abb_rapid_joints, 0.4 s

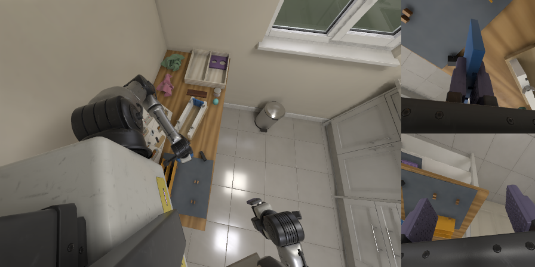R joints 49 39 -77 126 57 -96 81, 357 -130 1190, 0 0 -100, 0 -100 0, 94. L joints 2 56 -70 132 18 -78 78, 149 230 1041, 0 -1 -100, -5 100 -1, 9. Torso joints 764. Base. Head 70 69. Camera 179 52 1807, 12 34 -93, 94 -34 0
T_ROB_R: MoveAbsJ [49.0,39.1,-76.6,125.5,56.6,-96.3,80.7], vmax, fine, tool0;
T_ROB_R: g_MoveTo 94.0;
T_ROB_L: MoveAbsJ [1.5,56.3,-70.2,131.8,18.3,-77.7,77.8], vmax, fine, tool0;
T_ROB_L: g_MoveTo 9.4;
Set_torso [764.1];
Set_base [0.0,0.0,0.0];
Set_head [70.1,68.8];

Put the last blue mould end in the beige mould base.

T_ROB_R: MoveAbsJ [49.0,39.1,-76.5,125.6,56.7,-96.4,80.7], vmax, fine, tool0;
T_ROB_L: MoveAbsJ [6.3,72.3,-72.5,127.8,26.5,-59.9,49.3], vmax, fine, tool0;
T_ROB_L: g_MoveTo 0.4;
Set_base [0.0,-0.1,0.0];
